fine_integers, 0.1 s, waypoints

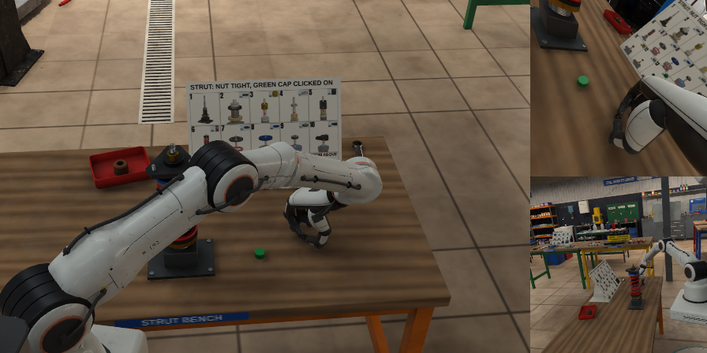R 637 -382 706, -2 -2 -100, 66 75 -3, 4, tips 25 48 154, 25 83 157, 9 64 92, -14 60 82, -31 58 74. Base. Camera -550 -407 1861, 77 9 -63, 13 -99 2
63702,-38224,70553,-11106,-29241,493,434,2461,4782,15430,2538,8343,15664,914,6351,9151,-1402,5968,8174,-3112,5842,7377,0,0,0

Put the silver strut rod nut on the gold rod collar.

63688,-38338,71920,-11172,-29210,485,71,2445,5110,15286,2577,8053,15503,915,6354,9140,-1416,5997,8173,-3066,5843,7360,-28,85,0
